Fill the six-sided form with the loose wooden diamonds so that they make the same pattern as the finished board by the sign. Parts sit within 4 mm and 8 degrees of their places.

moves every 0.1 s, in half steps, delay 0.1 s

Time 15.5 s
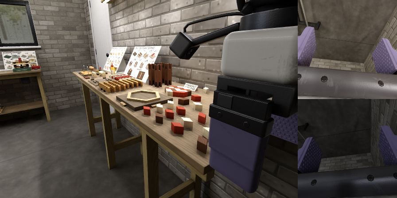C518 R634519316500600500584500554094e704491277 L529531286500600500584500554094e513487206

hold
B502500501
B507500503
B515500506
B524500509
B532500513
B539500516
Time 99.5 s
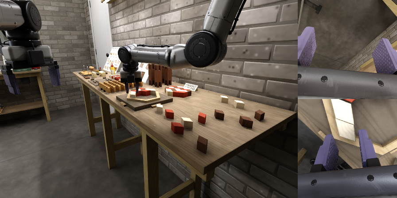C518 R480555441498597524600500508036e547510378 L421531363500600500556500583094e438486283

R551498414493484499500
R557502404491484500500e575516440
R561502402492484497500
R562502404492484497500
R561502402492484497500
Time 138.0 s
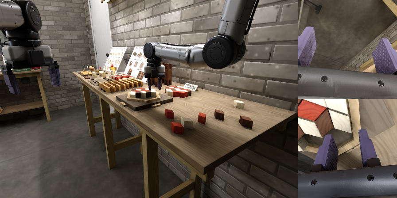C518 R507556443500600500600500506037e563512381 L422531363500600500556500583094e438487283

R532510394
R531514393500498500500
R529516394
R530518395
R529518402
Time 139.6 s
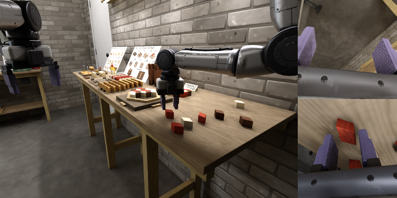C518 R519563400500600500600500508037e582510348 L422531363500600500556500583094e438486283

R500516500
R500510500
R500504500
hold
hold
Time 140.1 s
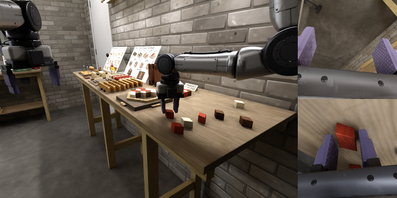C518 R519566400500600500600500508037e582510348 L422531363500600500556500583094e438486283

R500500500500498500464
hold
hold
hold
hold
hold
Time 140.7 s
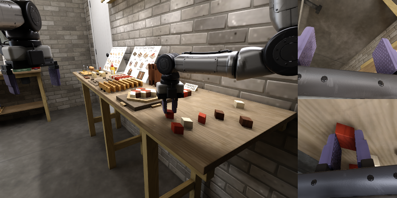C518 R519566400500600500600500509025e582510348 L422531363500600500556500583094e438486283

R500494500
R500484500
R496462509500492500500
R491438522500480500500
R485432541500470500500
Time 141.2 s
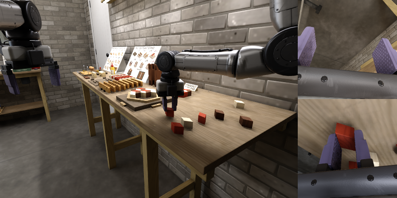C518 R519561401500600500599500513025e582510350 L422531363500600500556500583094e438486283

R479450557499464498500
R475472566499462498500
R473488572500462500500
R473498572498462501500
R473500572500460500500
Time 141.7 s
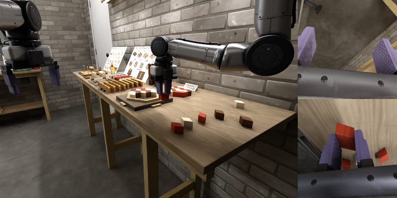C518 R513552416500600500590500543025e579512371 L422531363500600500556500583094e438486283

R473500572500460500500
R475502571500462500500
R475502571500462500500
R473500572501462502500
R476500568501462502500
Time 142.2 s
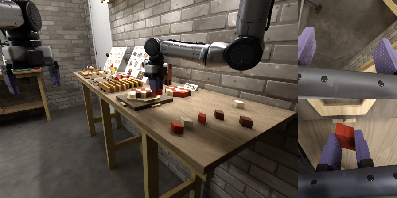C518 R507552435501600500570500572025e574509391 L422531363500600500556500583094e438486283

R477502561500460500500
R481502547500466500500
R489500532500476500500
R496500515500486500500
hold
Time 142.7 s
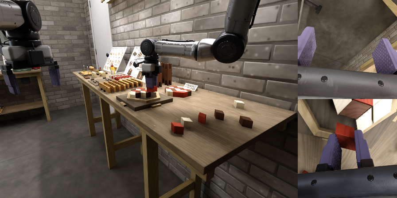C518 R503552447500600500547500588025e571505403 L422531363500600500556500583094e438486283

hold
hold
hold
R497506499
R496512500
R495518503
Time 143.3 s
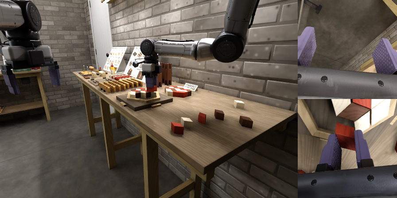C518 R502553447500600500546500589025e570505403 L422531363500600500556500583094e438486283

R496518504
R496520506
R498518505
R497516504
R499514503
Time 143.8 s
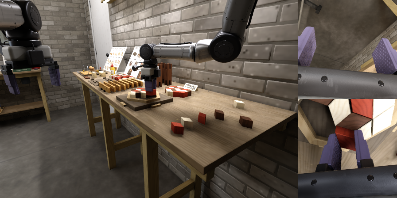C518 R501558449500600500546500589025e568505403 L422531363500600500556500583094e438486283

R498510501
R499506503501500502514
R500502500500502500511
hold
R500500500500500500500
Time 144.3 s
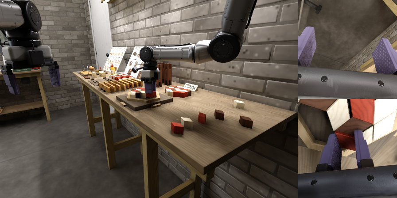C518 R501560449500600500546500589032e568505403 L422531363500600500556500583094e438486283

hold
R500498500
R502492499
R506484495500502500500
R516480487
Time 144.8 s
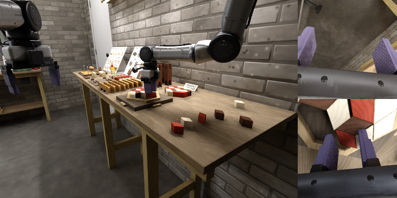C518 R501559449500600500546500589036e569506403 L422531363500600500556500583094e438486283

R540484469500506500500
R564490450500508500500
R581498435500508500500
R588500429500508500500
R590502426500510500500
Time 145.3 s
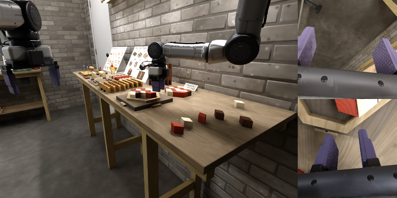C518 R515556438500600501551500586036e587507392 L422531363500600500556500583094e438486283

R592502425499510498500
R592502425497510499500
R591504427500508500500
R591508427500508500500e584474422
R591514427500508500500
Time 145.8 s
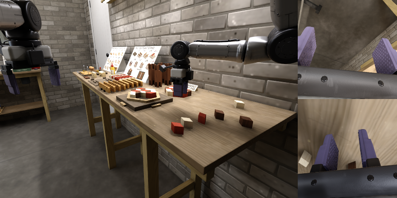C518 R538556418500600501558500582036e610503373 L422531363500600500556500583094e438486283

R590516426500510500500
R589518428500510500500
R584518431499510498500
R576516442499508498500
R552510461500506500500
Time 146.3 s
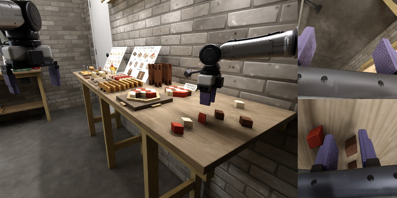C518 R560560400500600500565500576036e627491354 L422531363500600500556500583094e438487283

R529504477
R509502491500502500500
hold
hold
hold
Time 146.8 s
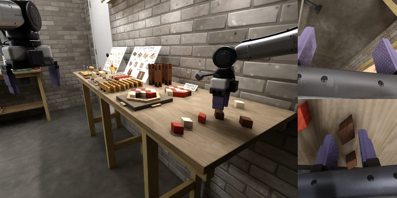C518 R566561395500600500566500575036e629489351 L422531363500600500556500583094e438487283

R500508500
R500514500
R499520498
R499520498
R500516500
R501510502
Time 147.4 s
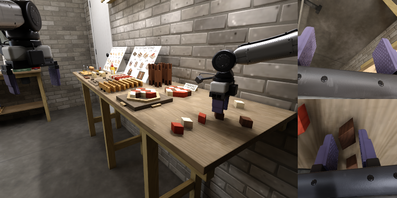C518 R566565395500600500566500575036e628490351 L422531363500600500556500583094e438487283

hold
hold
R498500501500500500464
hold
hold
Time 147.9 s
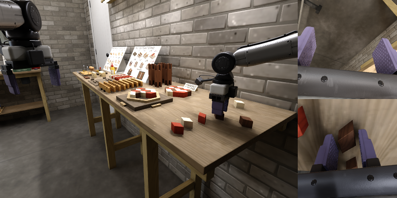C518 R566566395500600500566500575030e627490351 L422531363500600500556500583094e438487283

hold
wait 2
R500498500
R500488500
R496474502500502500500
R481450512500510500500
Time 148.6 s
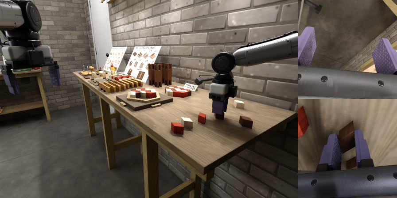C518 R565565395500600500566500575025e628490351 L422531363500600500556500583094e438487283

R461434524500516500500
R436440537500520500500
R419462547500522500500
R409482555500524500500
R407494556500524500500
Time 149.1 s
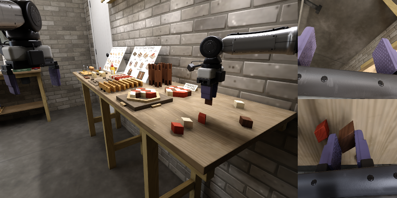C518 R552552404500600500577500563025e615500357 L422531363500600500556500583094e438487283

R409498555500524500500
R409500555500524500500
R408500557500524500500
R407500556500524500500
R407498556501524502500
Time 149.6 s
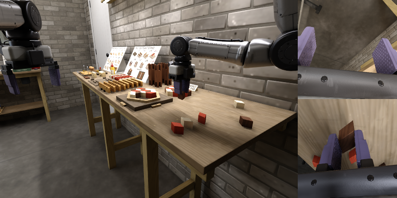C518 R528552419500600500589500545025e589511368 L422531363500600500556500583094e438487283

R409498555501524502500
R409500555500524500500
R409502555500524500500
R407502556502524499500
R409500555502522499500
